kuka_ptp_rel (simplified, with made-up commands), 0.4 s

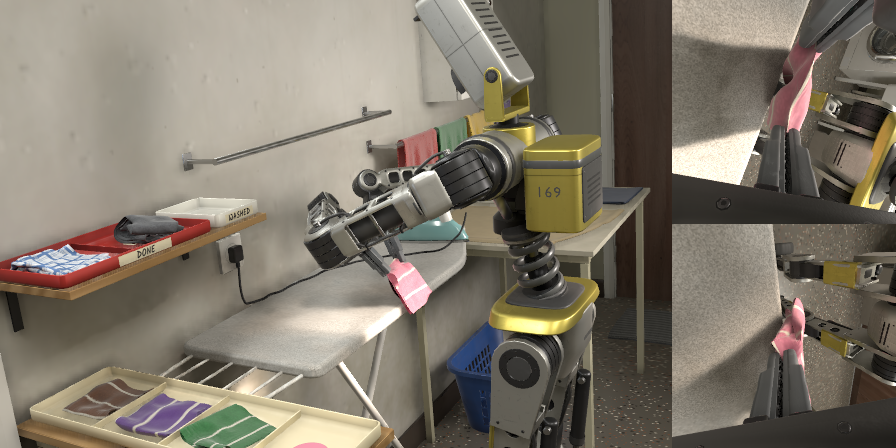R joints 65 33 -72 88 97 -102 -41, 387 -121 964, -46 15 -88, -89 -15 44, 2. L joints 64 13 -72 75 101 -94 -14, 377 -27 965, -53 -31 -79, -79 -16 59, 2. Torso joints 490. Base. Camera -522 1469 1513, 55 -80 -24, -83 -54 -10

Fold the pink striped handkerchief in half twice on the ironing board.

R: PTP_REL {A1 3.36, A2 -6.94, A3 -3.61, A4 -11.83, A5 0.42, A6 -2.56, A7 -8.86}
R: GRIP(0.0)
L: PTP_REL {A1 -0.92, A2 0.29, A3 1.43, A4 -5.06, A5 1.80, A6 0.14, A7 0.01}
L: GRIP(0.0)
